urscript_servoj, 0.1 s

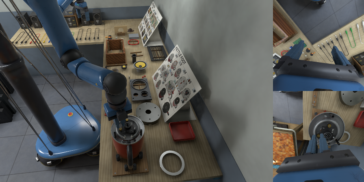R joints 90 20 88 0 -108 18, 76 -688 243, 0 0 -100, 95 -31 0, 13. L joints 12 18 97 0 -114 -3, 520 309 271, 0 0 -100, -16 99 0, 94. Torso joints 827. Base. Camera -157 -1033 841, 49 51 -70, 72 -69 0
servoj([1.5774, 0.3494, 1.5360, -0.0028, -1.8870, 0.3079]) # right
rq_move(219) # right
servoj([0.2092, 0.3088, 1.6866, 0.0004, -1.9960, -0.0492]) # left
rq_move(0) # left
set_torso([0.827])
set_base([0.000, 0.000, 0.0000])

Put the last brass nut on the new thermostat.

servoj([1.5771, 0.3522, 1.5433, -0.0029, -1.8973, 0.3082]) # right
set_base([0.000, 0.000, -0.0001])
